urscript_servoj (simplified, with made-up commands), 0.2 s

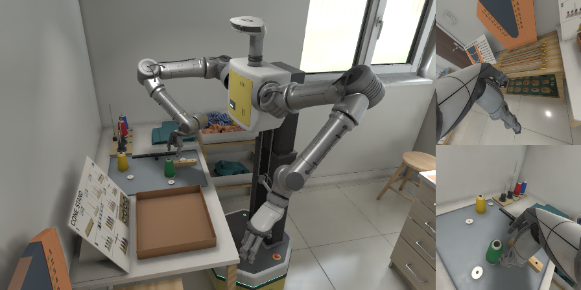R joints 92 26 -111 125 -114 98 26, 415 -136 149, 33 7 -94, 22 -98 0, 37, tips 13 14 134, 16 87 136, 7 47 80, -11 43 71. L joints 35 121 -78 111 -114 15 -123, 378 619 213, 0 0 -100, -92 -40 0, 104, tips 9 10 133, 25 -112 135, 6 -113 135, -11 -113 131. Torso joints 773. Base. Camera 784 1188 948, -37 -79 -49, -91 42 2
right: servoj([1.5973, 0.4532, -1.9439, 2.1752, -1.9957, 1.7118, 0.4625])
right: rq_move(164)
right: set_thumb([0.013, 0.014, 0.134])
right: set_index([0.016, 0.087, 0.136])
right: set_middle([0.007, 0.047, 0.080])
right: set_ring([-0.011, 0.043, 0.071])
left: servoj([0.6171, 2.1187, -1.3526, 1.9434, -1.9902, 0.2653, -2.1500])
left: rq_move(0)
left: set_thumb([0.009, 0.010, 0.133])
left: set_index([0.025, -0.112, 0.135])
left: set_middle([0.006, -0.113, 0.135])
left: set_ring([-0.011, -0.113, 0.131])
set_torso([0.773])
set_base([0.000, 0.000, 0.0000])

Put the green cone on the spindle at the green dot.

right: servoj([1.5695, 0.4475, -1.9689, 2.1260, -2.0343, 1.6869, 0.4370])
right: set_thumb([0.013, 0.013, 0.134])
right: set_index([0.016, 0.088, 0.136])
right: set_ring([-0.011, 0.043, 0.070])
left: servoj([0.6173, 2.1182, -1.3521, 1.9432, -1.9898, 0.2662, -2.1504])
set_base([0.000, 0.000, 0.0001])
